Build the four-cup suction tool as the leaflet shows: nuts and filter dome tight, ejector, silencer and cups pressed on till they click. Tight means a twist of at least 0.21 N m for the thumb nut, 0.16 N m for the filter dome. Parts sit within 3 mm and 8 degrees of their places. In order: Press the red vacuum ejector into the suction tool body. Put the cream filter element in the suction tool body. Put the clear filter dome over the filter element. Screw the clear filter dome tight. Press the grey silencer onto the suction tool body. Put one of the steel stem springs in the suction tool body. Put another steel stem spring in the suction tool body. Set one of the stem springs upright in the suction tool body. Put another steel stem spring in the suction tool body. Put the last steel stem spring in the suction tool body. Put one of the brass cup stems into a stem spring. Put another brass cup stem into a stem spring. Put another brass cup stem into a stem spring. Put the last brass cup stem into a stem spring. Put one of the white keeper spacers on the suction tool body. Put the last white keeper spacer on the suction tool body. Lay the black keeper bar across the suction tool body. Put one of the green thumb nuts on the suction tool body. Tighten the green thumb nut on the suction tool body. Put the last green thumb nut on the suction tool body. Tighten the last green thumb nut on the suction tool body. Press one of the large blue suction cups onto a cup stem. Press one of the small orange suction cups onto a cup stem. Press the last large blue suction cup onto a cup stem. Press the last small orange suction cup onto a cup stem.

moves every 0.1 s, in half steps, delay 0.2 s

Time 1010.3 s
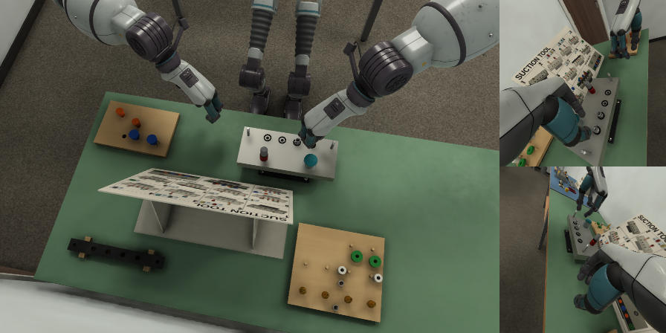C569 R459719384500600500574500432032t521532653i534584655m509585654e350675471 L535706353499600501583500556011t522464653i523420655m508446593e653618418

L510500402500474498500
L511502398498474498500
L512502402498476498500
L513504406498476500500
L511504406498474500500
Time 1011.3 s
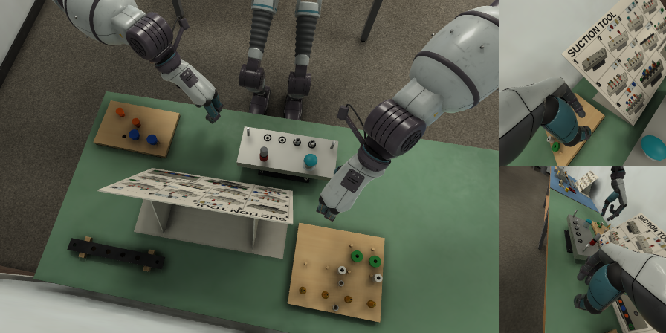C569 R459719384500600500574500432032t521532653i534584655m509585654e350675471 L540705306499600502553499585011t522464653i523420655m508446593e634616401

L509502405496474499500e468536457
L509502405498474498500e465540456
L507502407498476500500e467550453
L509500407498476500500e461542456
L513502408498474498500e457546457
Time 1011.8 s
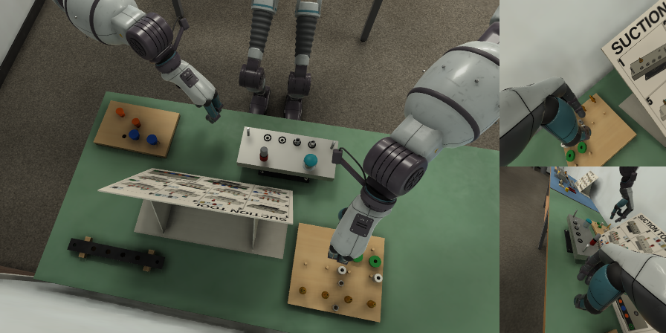C569 R459719384500600500574500432032t521532653i534584655m509585654e350674471 L542705283500600502533499594011t522464653i523420655m508446593e625625389

L511498406496474499500e449540457
L510508413496476499500e451548458
L504516422496478499500e448542461
L501532443498486498500e458538469
L499538460498494498500e469532477
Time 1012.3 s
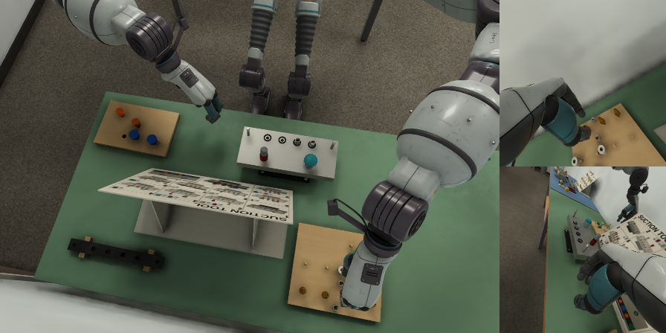C569 R459719384500600500574500432032t521532653i534584655m509585654e350675471 L545705260499600501513499599011t522464653i523420655m508446593e613637379

L498546476
L497550484e492536487
L498546488e496536489
L498538490e499530492
L499520494e499516496
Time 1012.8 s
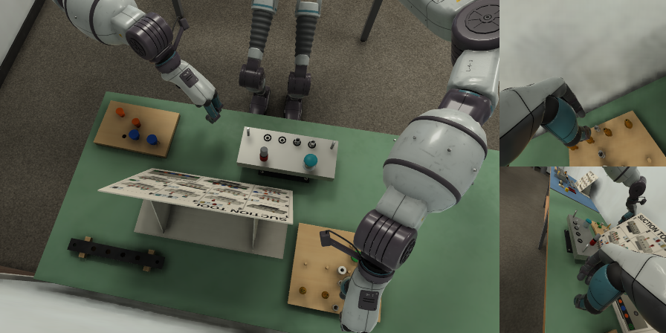C569 R459719384500600500574500432032t521532653i534584655m509585654e350675471 L545716252500600500508500600011t522464653i523420655m508446593e608646374

Le502508500
hold
hold
hold
hold
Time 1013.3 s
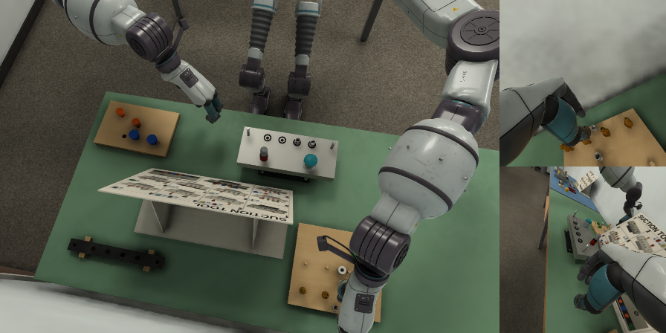C569 R459719384500600500574500432032t521532653i534584655m509585654e350674471 L544720251500600500508500600011t522464653i523420655m508446593e608648374

hold
L498502500
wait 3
L498508500
L498518500
L498524500
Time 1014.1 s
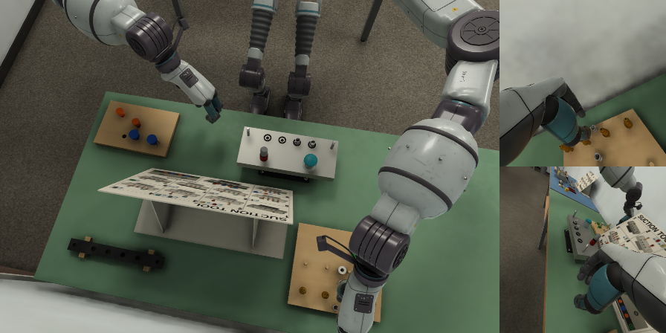C569 R459719384500600500574500432032t521532653i534584655m509585654e350674471 L544720251500600500508500600011t522464653i523420655m508446593e608648373

L500524498
L500524500
L500524500
L500524500e502518498
L500524500
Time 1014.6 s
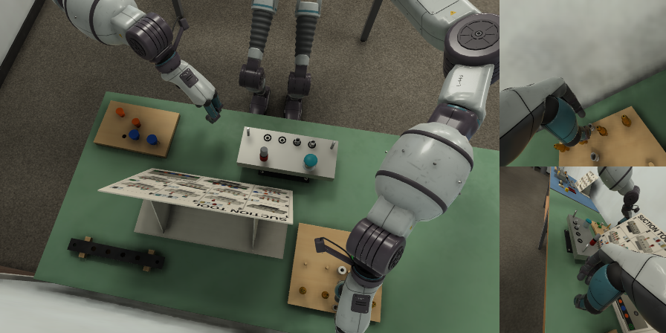C569 R459719384500600500574500432032t521532653i534584655m509585654e350674471 L544726251500600500508500600011t522464653i523420655m508446593e608651373

L500526500
L500524500
L498524500
L498520500
Le502514498
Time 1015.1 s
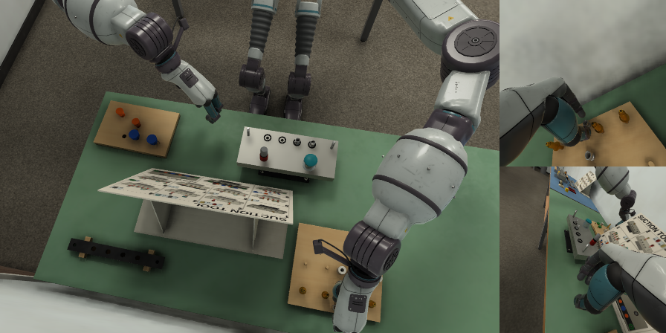C569 R459719384500600500574500432032t521532653i534584655m509585654e350675471 L544732251500600500508500600011t522464653i523420655m508446593e608654372

L500504500
hold
hold
hold
L502500500
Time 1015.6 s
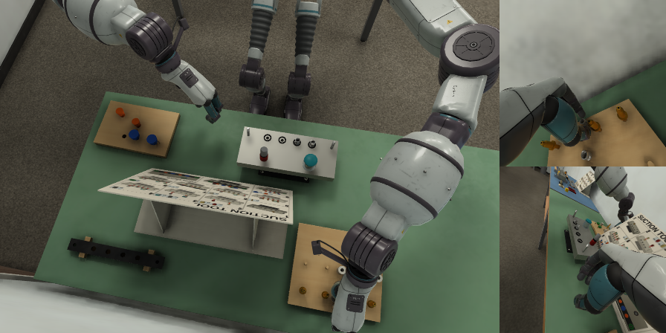C569 R459719384500600500574500432032t521532653i534584655m509585654e350674471 L544734251500600500508500600011t522464653i523420655m508446593e608656372

hold
L504500501
hold
L500500500
hold
hold
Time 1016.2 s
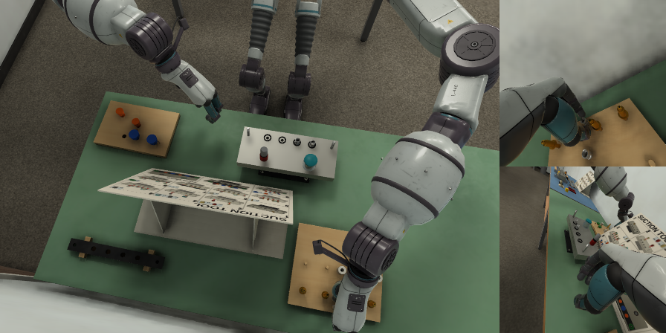C569 R459719384500600500574500432032t521532653i534584655m509585654e350674471 L544734251500600500508500600011t522464653i523420655m508446593e609656372

Lt500498500i501504500
Lt500496500i501506500
hold
Lt499496500i500506500
Lt499496500i500505500
